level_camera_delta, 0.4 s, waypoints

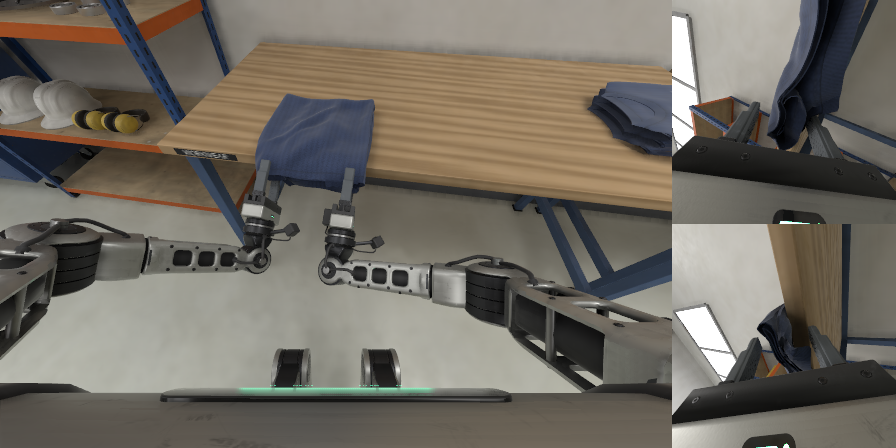R 32 372 392, 16 -46 87, 8 89 45, 66. L -155 375 422, 15 -46 88, 8 89 45, 65. Base. Head 0 54. Camera 1163, 0 81 58, 100 0 0

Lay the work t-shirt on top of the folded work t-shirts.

R500488507496500501483 L501488506496500501483 B500500500
